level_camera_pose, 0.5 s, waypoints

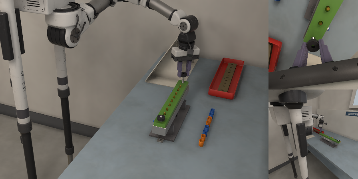R 233 651 1367, 1 100 1, -96 1 -29, 27. Base. Camera 797, 1 47 88, 100 -3 0
R558663592501600501404501471027 B500500500

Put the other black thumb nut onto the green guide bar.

R559664592501600500404501471000
